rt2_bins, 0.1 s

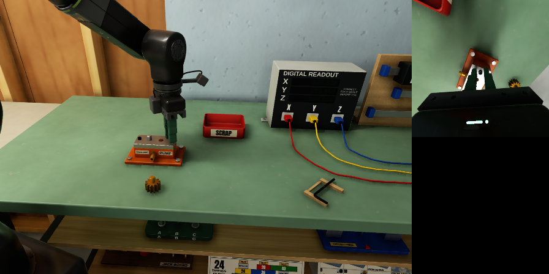R 482 -155 67, 1 0 -100, -70 -72 0, 16. Camera -69 -455 415, 82 30 -49, 35 -94 2

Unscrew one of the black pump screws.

0 128 128 128 128 128 128 223
